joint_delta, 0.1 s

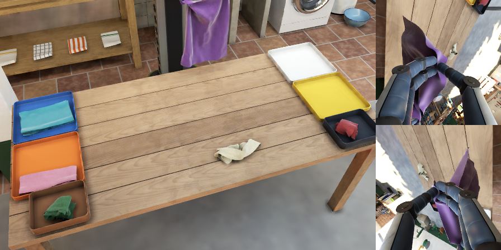R joints -21 11 136 -30 -79 -155, 567 -121 527, 55 1 -84, -81 26 -53, 0, tips 0 -9 146, 12 4 148, -12 4 147. L joints -24 13 134 -33 -81 -153, 567 100 527, 53 0 -85, 82 26 51, 0, tips 0 7 145, 12 -12 146, -12 -10 147. Torso joints 828. Base. Camera 2135 -594 1393, -64 20 -74, 31 95 0

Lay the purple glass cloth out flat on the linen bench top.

R500502496499501501500t500511495i500491496m500493497 L503501497503501500499t500492497i500504499m500508497 B465476500
